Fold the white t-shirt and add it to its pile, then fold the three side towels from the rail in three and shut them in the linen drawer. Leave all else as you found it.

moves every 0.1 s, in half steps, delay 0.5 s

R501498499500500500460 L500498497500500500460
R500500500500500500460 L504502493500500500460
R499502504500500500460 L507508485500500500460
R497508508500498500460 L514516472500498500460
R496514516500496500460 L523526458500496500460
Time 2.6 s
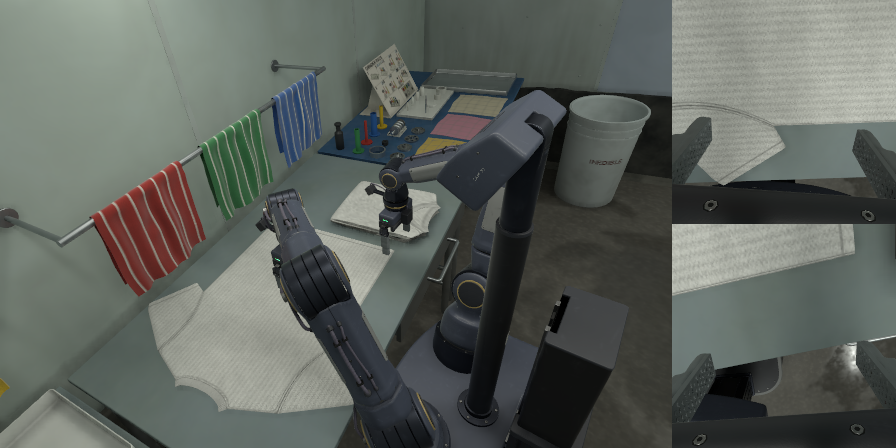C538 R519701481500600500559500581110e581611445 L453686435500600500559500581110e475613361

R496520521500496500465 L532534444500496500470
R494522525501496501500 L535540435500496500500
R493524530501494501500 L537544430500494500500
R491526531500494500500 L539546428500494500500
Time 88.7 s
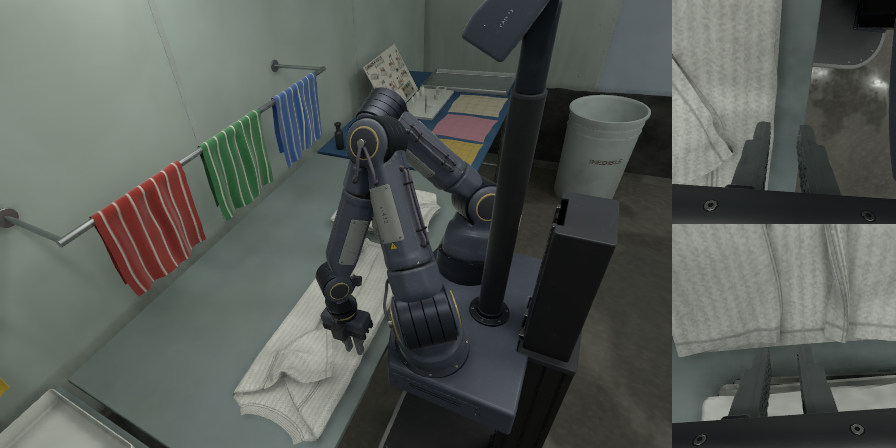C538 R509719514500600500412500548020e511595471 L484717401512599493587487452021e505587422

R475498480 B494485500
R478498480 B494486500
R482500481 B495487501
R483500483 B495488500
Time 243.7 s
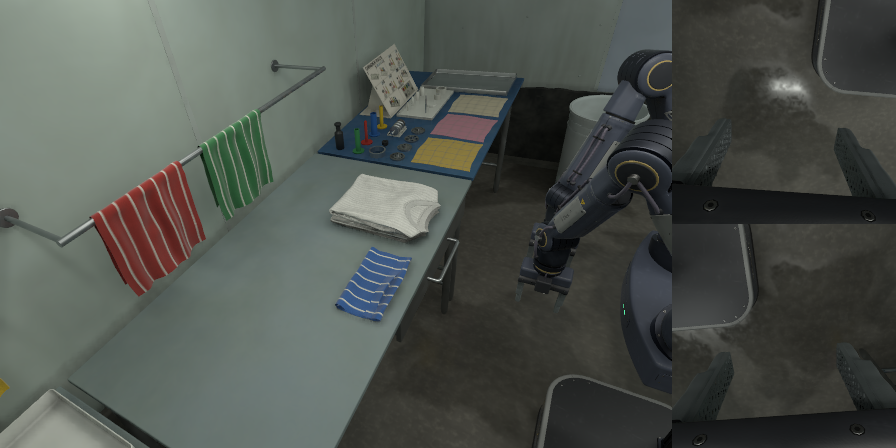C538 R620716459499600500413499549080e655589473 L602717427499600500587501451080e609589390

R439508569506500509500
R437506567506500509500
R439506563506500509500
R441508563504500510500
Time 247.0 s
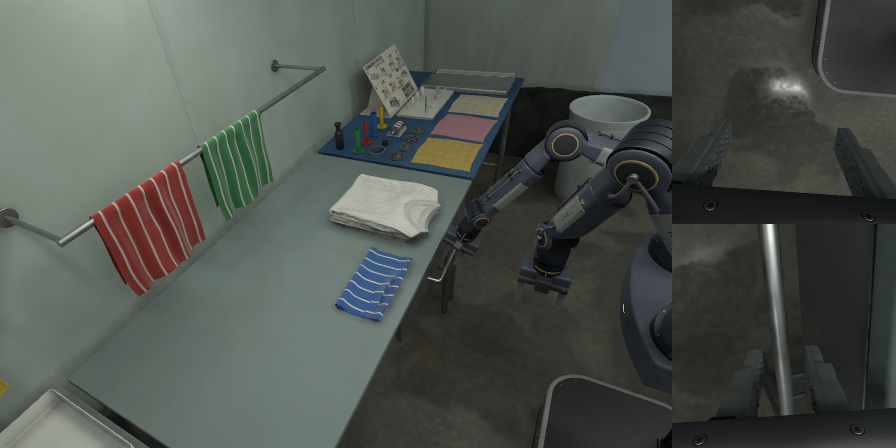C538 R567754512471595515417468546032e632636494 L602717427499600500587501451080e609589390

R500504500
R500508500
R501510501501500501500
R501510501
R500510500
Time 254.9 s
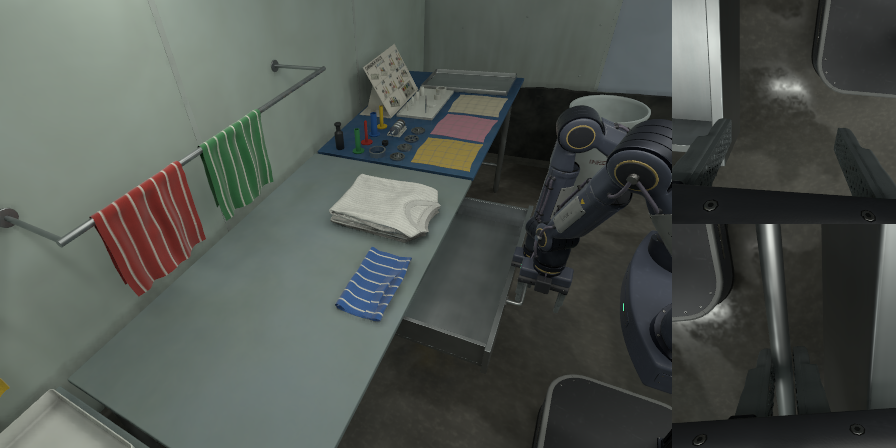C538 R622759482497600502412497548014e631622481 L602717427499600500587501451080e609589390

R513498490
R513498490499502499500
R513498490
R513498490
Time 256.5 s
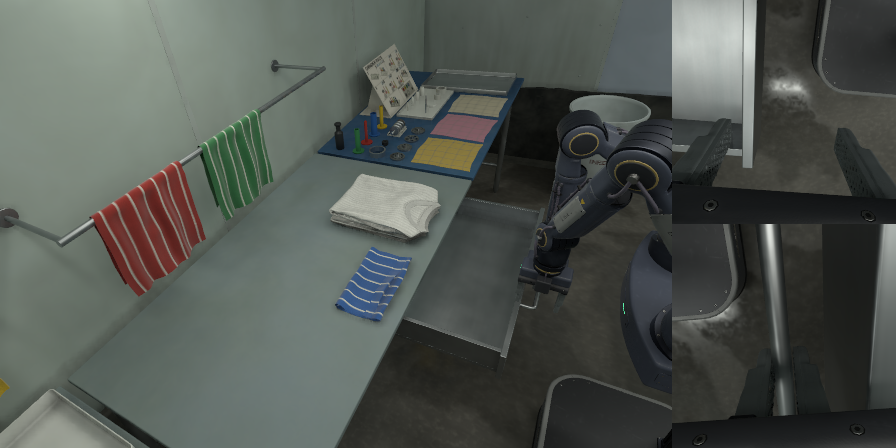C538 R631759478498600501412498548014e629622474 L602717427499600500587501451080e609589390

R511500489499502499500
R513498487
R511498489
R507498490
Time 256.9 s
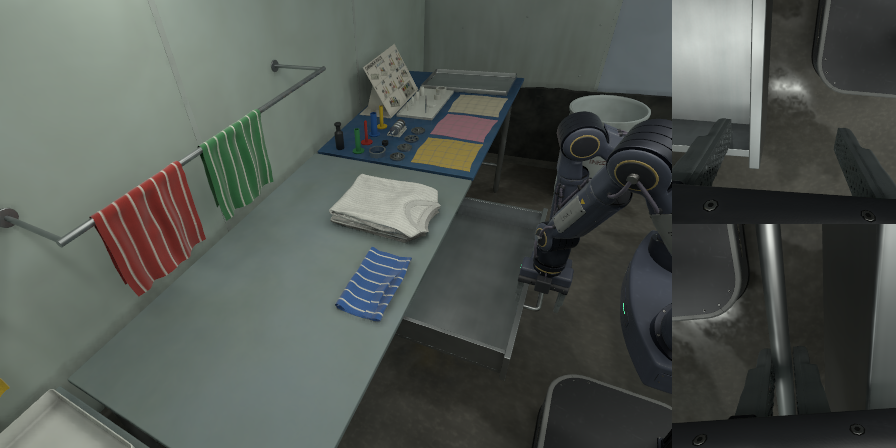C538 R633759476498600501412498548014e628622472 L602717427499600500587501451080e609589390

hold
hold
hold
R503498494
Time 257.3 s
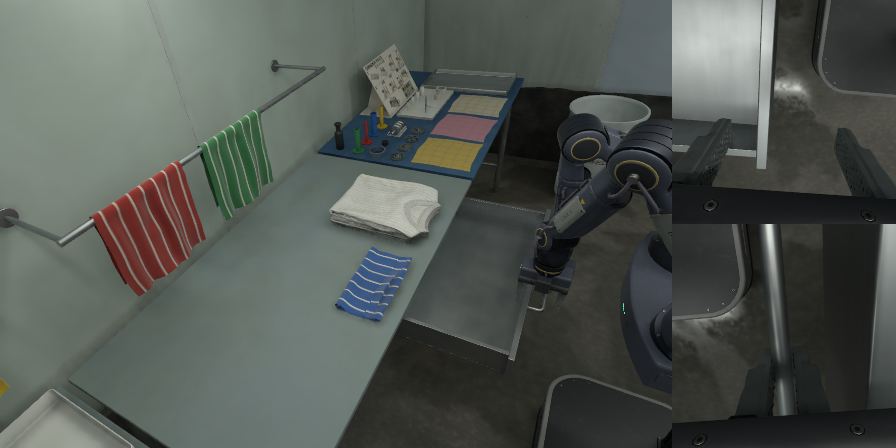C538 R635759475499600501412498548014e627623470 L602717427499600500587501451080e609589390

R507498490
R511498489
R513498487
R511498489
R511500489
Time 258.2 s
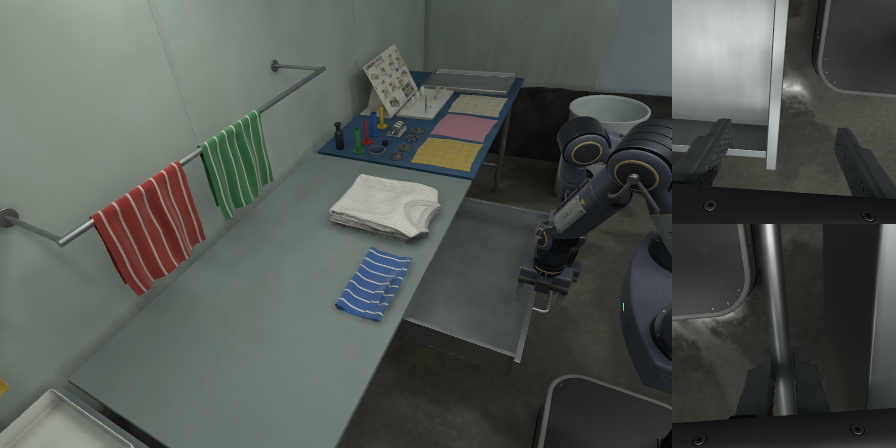C538 R638759473499600501412499548014e627623467 L602717427499600500587501451080e609589390

R511500489
R511500489
R511500489
R511500489
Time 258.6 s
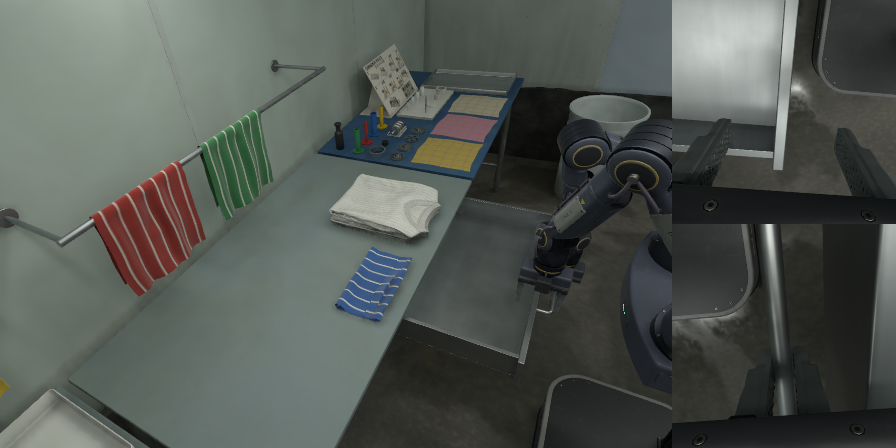C538 R640759472499600501412498548014e626624465 L602717427499600500587501451080e609589390

R510500490
R510500490499502501500
R513500490
R513500490
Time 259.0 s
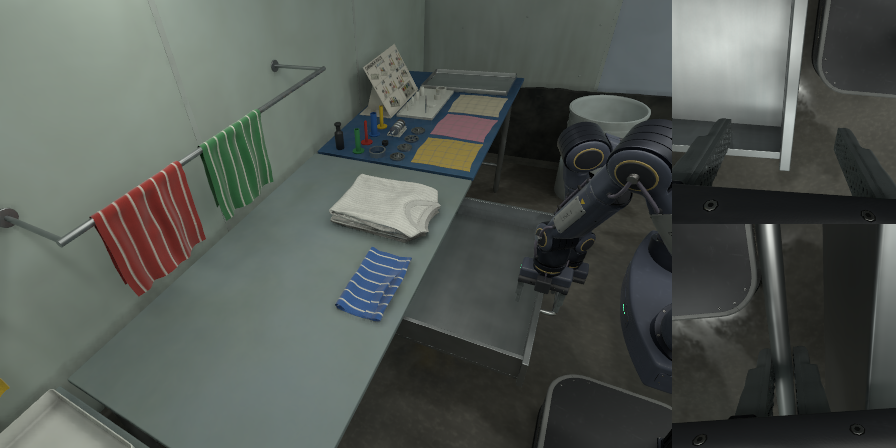C538 R643759471499600501412498548014e626624463 L602717427499600500587501451080e609589390

R511500492
R513500490
R513500490
R513500490
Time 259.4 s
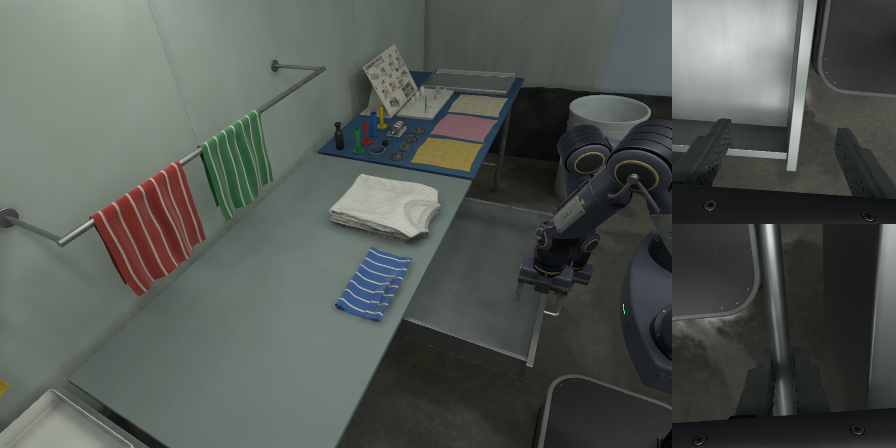C538 R645759470499600501412498548014e625625461 L602717427499600500587501451080e609589390

R511500492
hold
hold
hold
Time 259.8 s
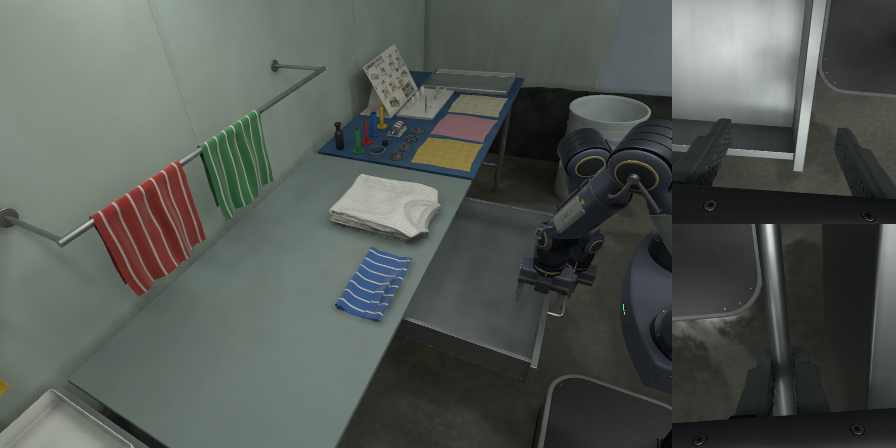C538 R647759469498600501412498548014e624626459 L602717427499600500587501451080e609589390

R503500497500502500514
R503500497500502500510
hold
hold
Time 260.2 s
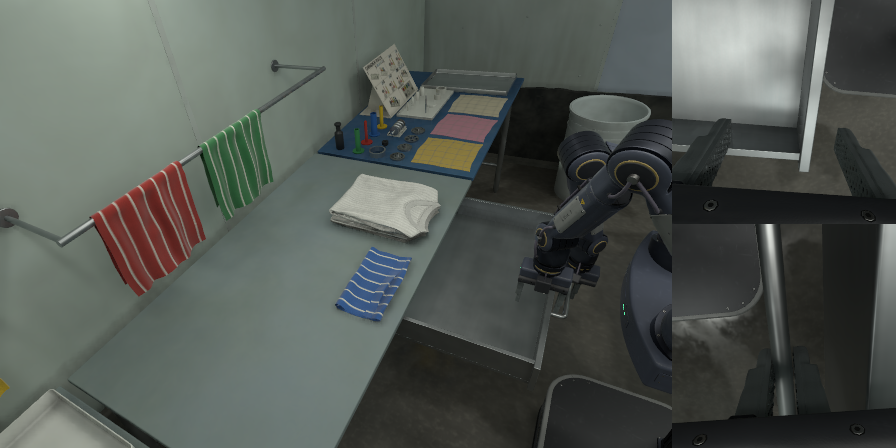C538 R649759468498600501412498548014e624627457 L602717427499600500587501451080e609589390

hold
hold
hold
R500500500
hold
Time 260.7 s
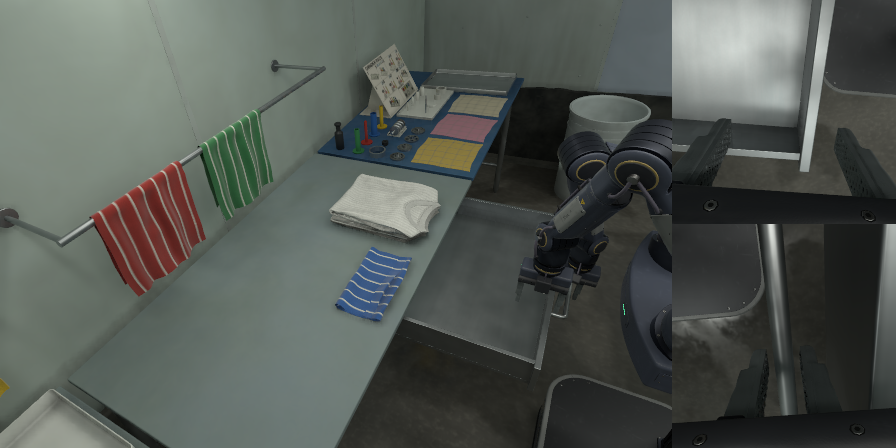C538 R649759468498600501412498548024e624627457 L602717427499600500587501451080e609589390

hold
R501498499
R501494499
R501488499
R503480500
R503472500 L501498501
R501462501499498499500
R500452503 L501500501
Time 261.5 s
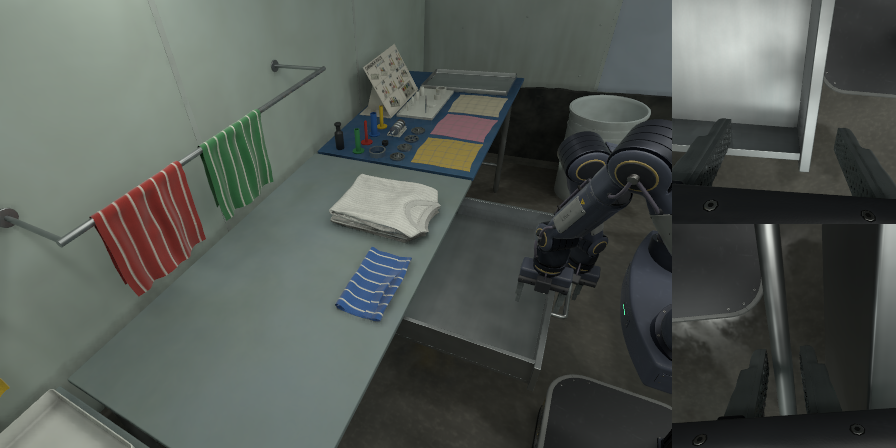C538 R649759467498600501413498549024e624627457 L602717427499600500587501451080e609589390

R496442504499500499500 L499500501500498500500
R491438503 L496500501
R482438507499500499500 L487500504
R477442511 L483500505
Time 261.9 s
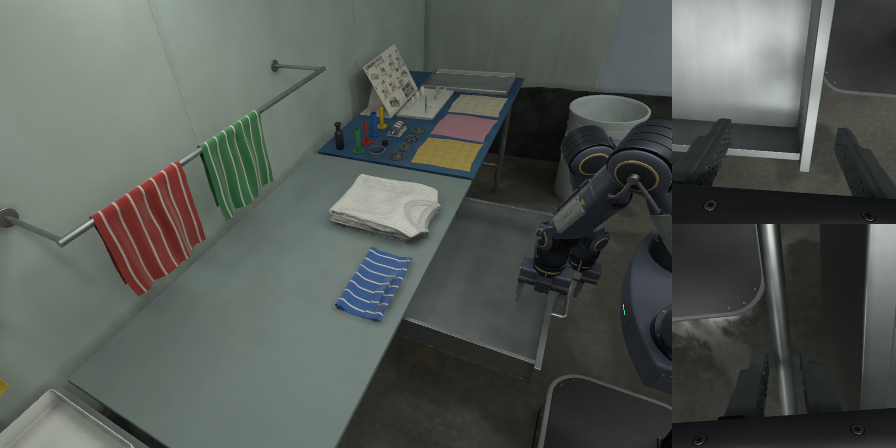C538 R649755467498600501413498549024e626623457 L602717427499600500587501451080e609589390

R484462510 L486500506
R494484503
hold
hold
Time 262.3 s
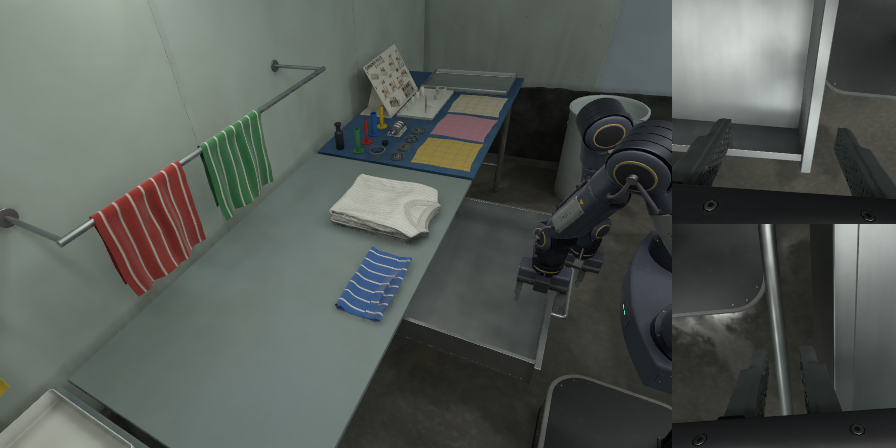C538 R648746468499600500413499548024e634609463 L602717428499600500588501452080e608589390

hold
hold
R474482511500500500522 L483500508500500500466
R447464524 L460502519
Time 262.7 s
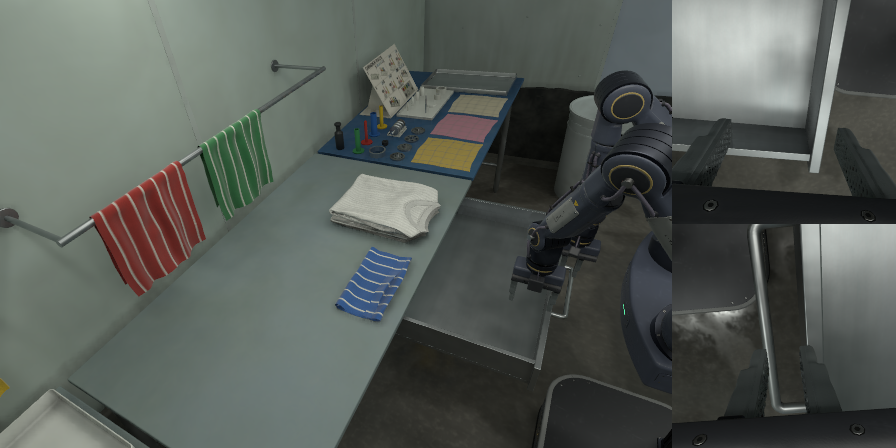C538 R644736470500600499412500548024e643599470 L599717429499600500588501452080e607590390

R426456536 L443504528
R420462539 L439504532
R416466540 L437504531
R415468536 L437504531
R411474532 L439502529
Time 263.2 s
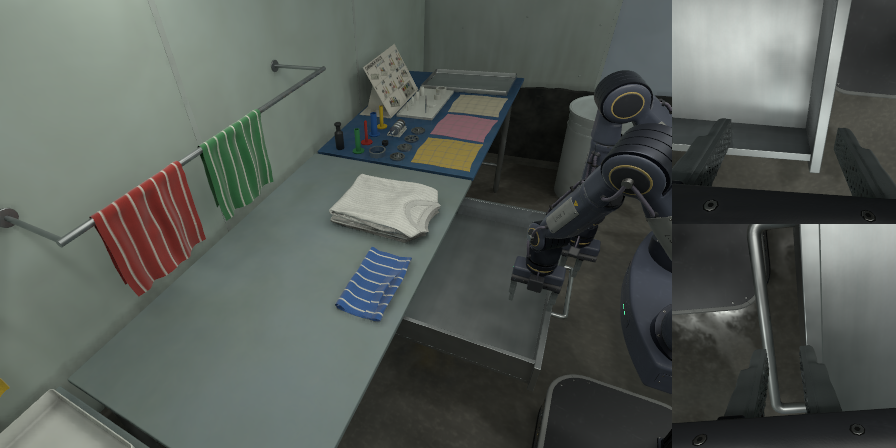C538 R643735470500600499412500548024e644598471 L598717429499600500588501452080e606591390

R406480527 L436502529
R405486526 L436504529
R404490525 L436504529
R401492527 L436504529
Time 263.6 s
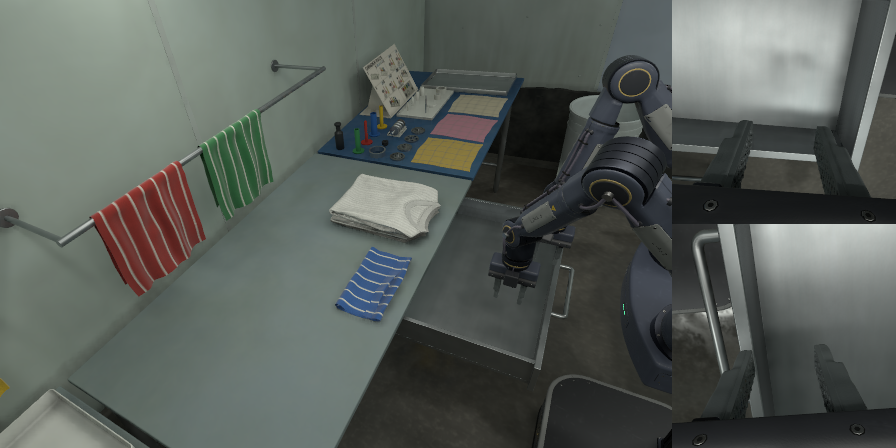C538 R626727478500600499412500548046e653595484 L585718436499600500588500452046e600596391

R402494526 L436504532
R402496526 L436504532
R404496525 L439504532
R412496522 L445502526
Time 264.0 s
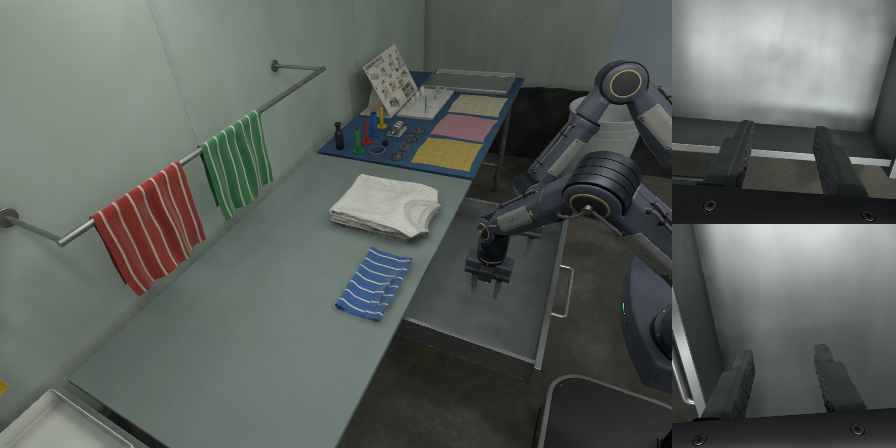C538 R610723484500600499412501548046e651599489 L573719441500600500588500452046e594603393

R423494519 L453502521
R445496512 L464500515
R466496508 L477500511
L490498504
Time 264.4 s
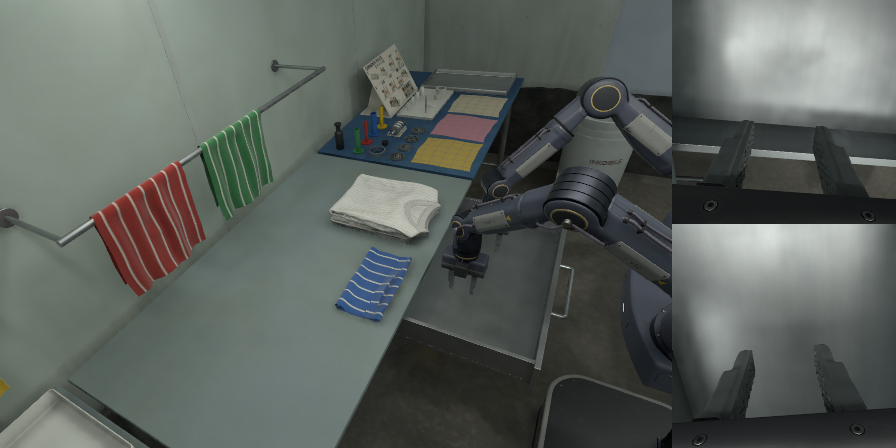C538 R586722490500600499412501548046e643609491 L558720448500600500588500452046e589611396

R497498500
L501498499
hold
hold
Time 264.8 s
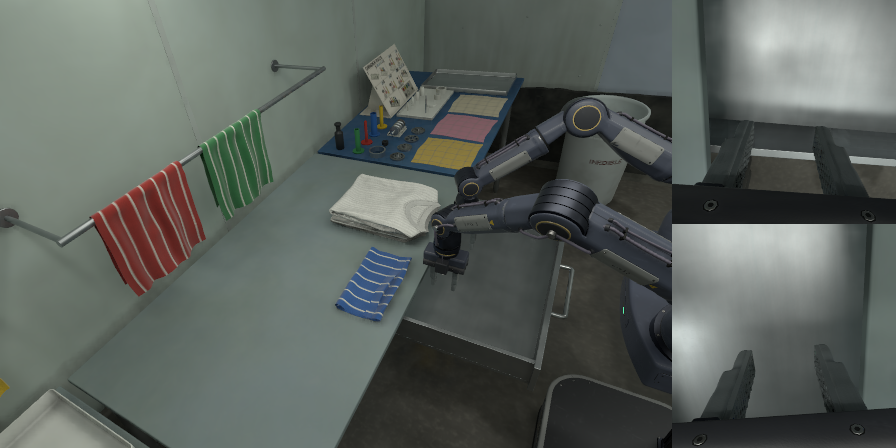C538 R570721494500600499412501548046e636620490 L548721453500600500588500452046e586619399

B506502500
B516507500
B528512500
B538517500
B547520501
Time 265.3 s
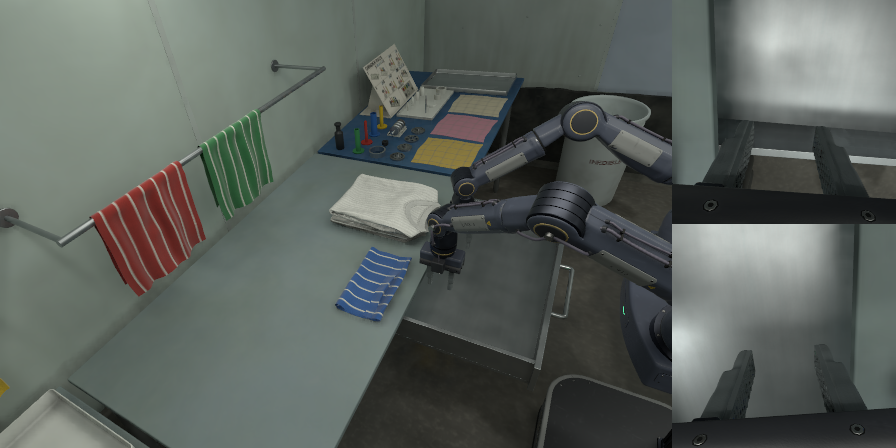C538 R568721494500600499412500548046e635621490 L546721454499600500588501452046e586620400

B555523501
B559525501
B562527500
B560526500
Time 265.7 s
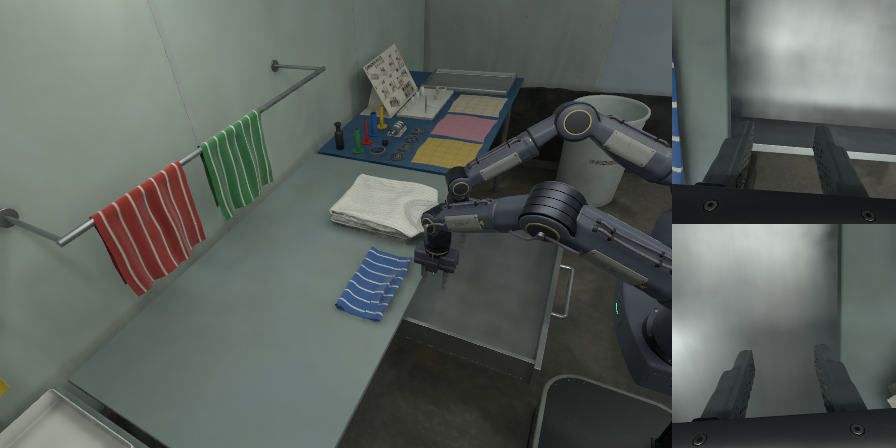C538 R562721495500600499412500548046e629621491 L540721455499600500588501452046e579621401

B558524500
B553522501
B546520501
B538517500
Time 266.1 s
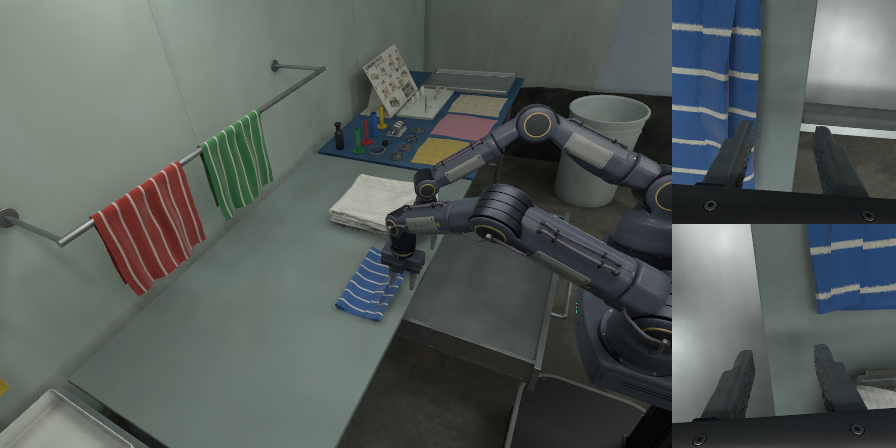C538 R538721498500600499412500548046e605621493 L516721457499600500588501452046e556620403

B527511500
B515506500
hold
hold
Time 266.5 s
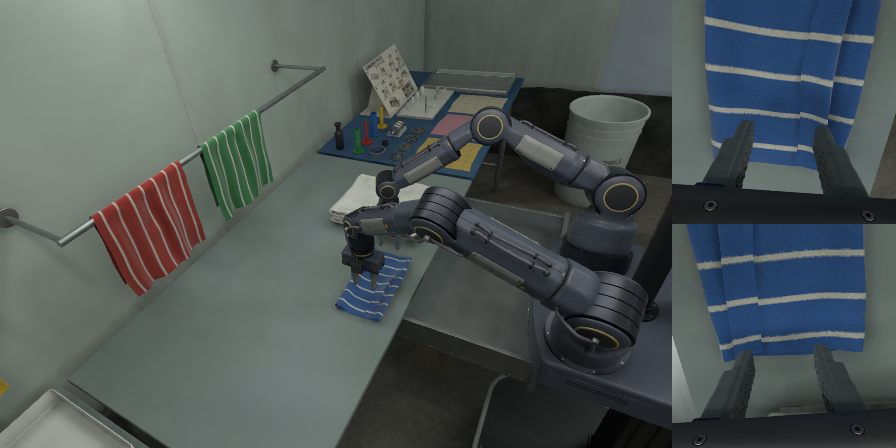C538 R512721500500600499412501548046e580621495 L490721459499600500588501452046e530620405

hold
hold
hold
hold
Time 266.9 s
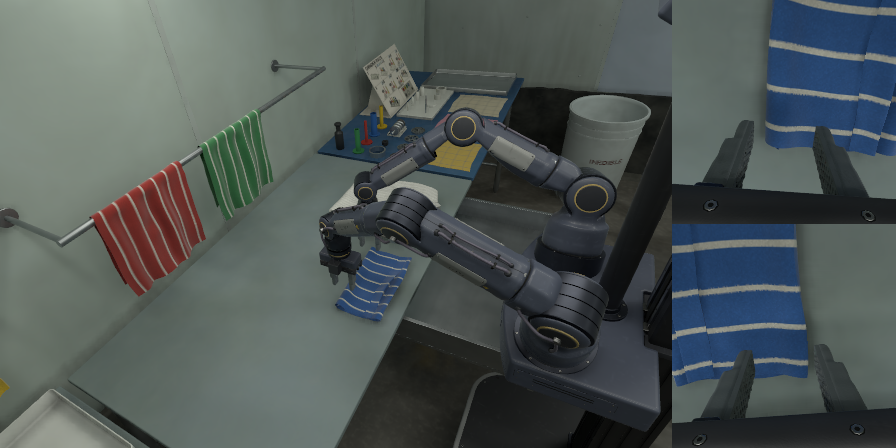C538 R499721501500600499412501548046e566621497 L477721460500600500588500452046e517620406

hold
R501502499 L503504500
R500528500 L503528500
R500556500 L503556500
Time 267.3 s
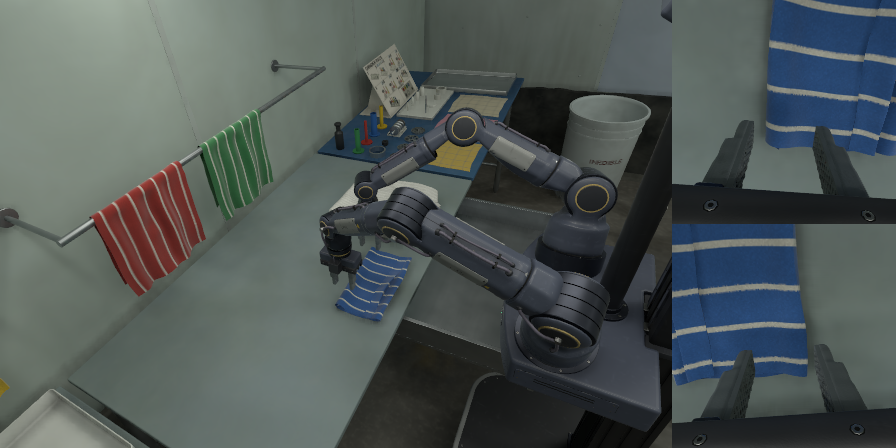C538 R499721501500600499412500548046e566621497 L477721460499600500588501452046e517620407

R500572500 L501572501
R499566501 L503568503
R500544500 L504546501
R501520499 L503520500
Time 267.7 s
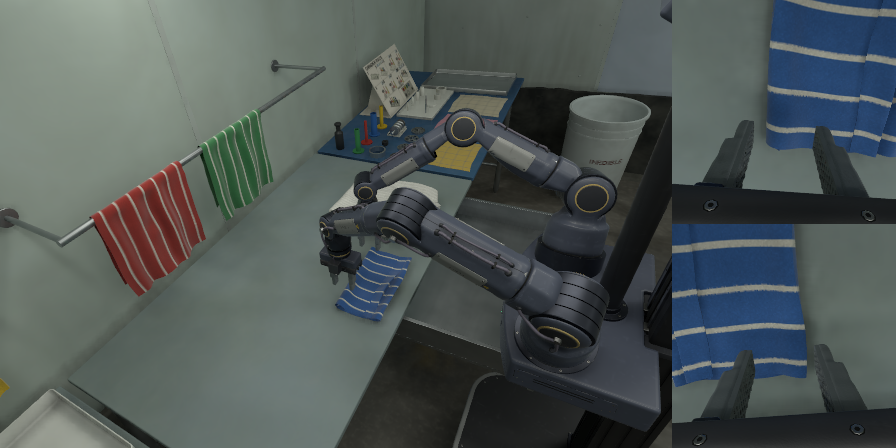C538 R499722501500600499412500548046e566621497 L477722461499600500588501452046e517620407

R503508497 L503510500
L503508500
R501506499 L503506500
R501504499 L503504500
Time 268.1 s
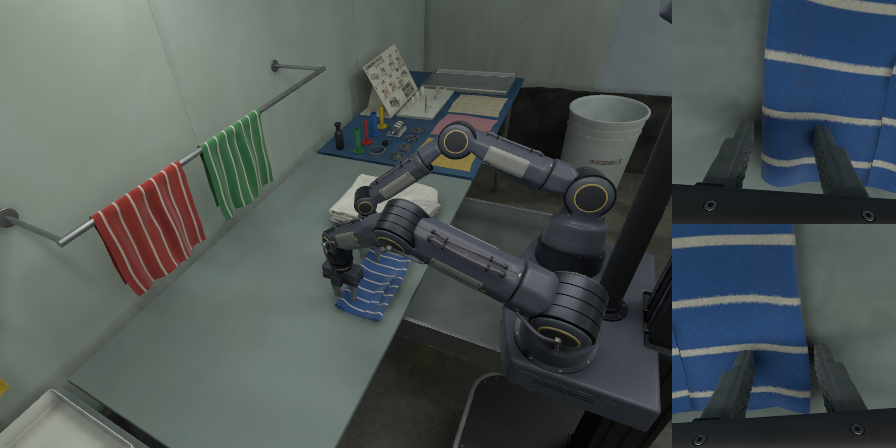C538 R498736502500600499412501548046e563630497 L477736461500600500588500452046e515629410

hold
hold
hold
R503502497 L503502500
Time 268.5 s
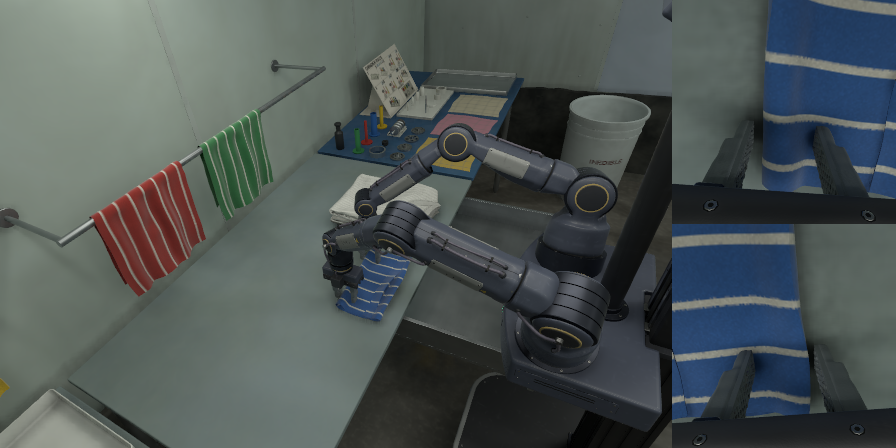C538 R498736502500600499412500548046e562632497 L477736461500600500588500452046e514630410

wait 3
R501504499500500500497 L503504500501500501497
hold
L503502500
R503502497
R501502499500500503497 L501502499500500500497
hold
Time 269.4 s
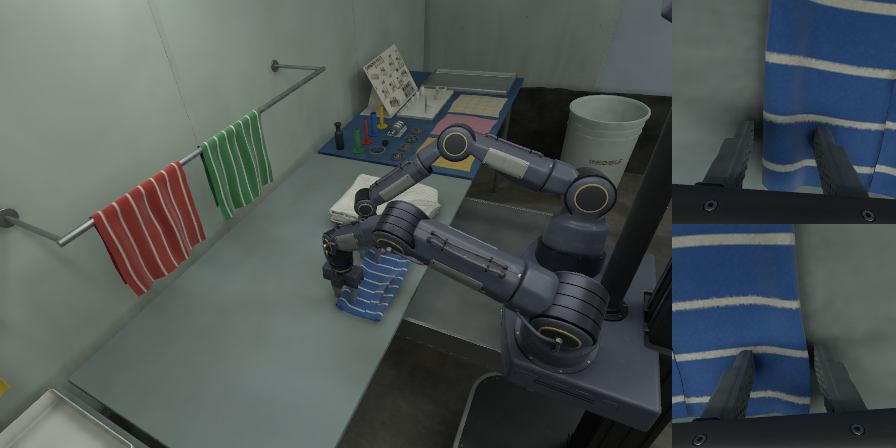C538 R498736502500600499412501548046e562631497 L477736461500600500588500452046e514630410

R501502499501500501497 L501502499501500501497
R501504499
R501504499500500500497 L501502499500500500497
L503504500
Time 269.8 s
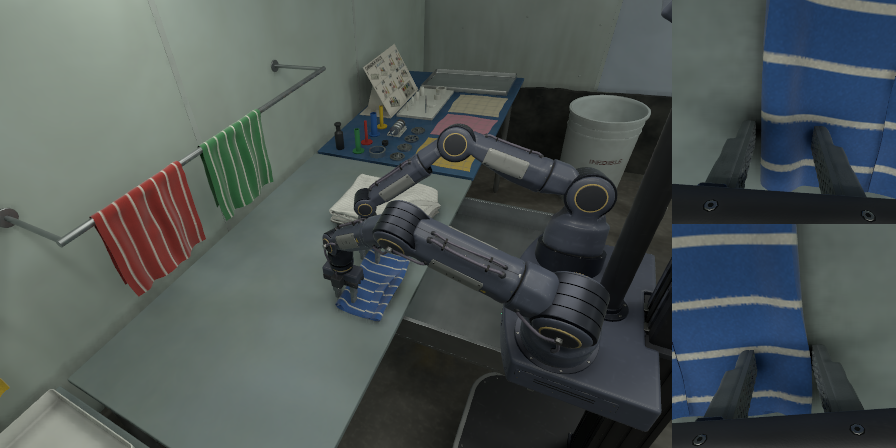C538 R498736501501600499412501548043e562632497 L477736461499600500588500452043e514630410

R501502499500500503497 L503504500500500500497
R501504499
R501504499500500500497 L501504499501500501497
R501504499500500500500
